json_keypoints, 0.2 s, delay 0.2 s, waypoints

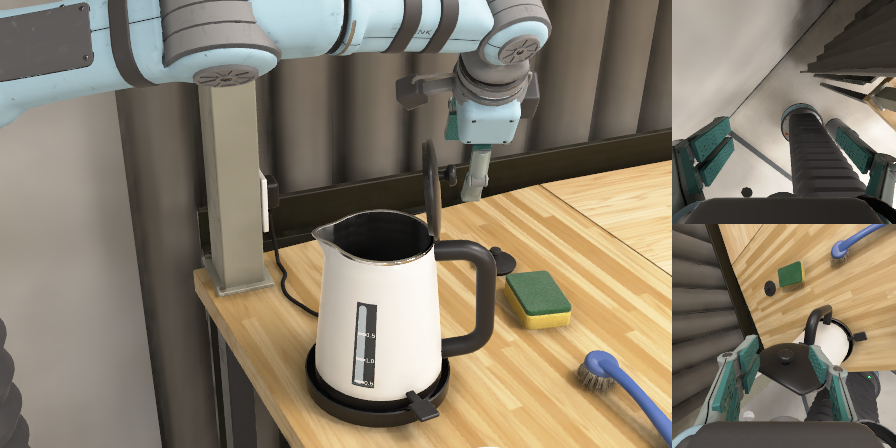R 394 -611 1230, 50 23 -83, -75 -36 -55, 64. L 551 212 1298, 0 0 -100, 0 -100 0, 120. Camera -447 -845 1654, 78 36 -51, 42 -91 0
{"right": {"points": [334.3, -638.3, 1329.7, 426.0, -595.8, 1252.7, 362.8, -625.9, 1206.4]}, "left": {"points": [551.3, 211.5, 1418.0, 551.3, 141.5, 1298.0, 551.3, 281.5, 1298.0]}}

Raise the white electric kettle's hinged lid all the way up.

{"right": {"points": [325.2, -661.2, 1375.4, 422.8, -627.7, 1299.4, 357.6, -666.4, 1251.5]}, "left": {"points": [551.1, 211.8, 1418.3, 551.1, 141.8, 1298.3, 551.1, 281.8, 1298.3]}}
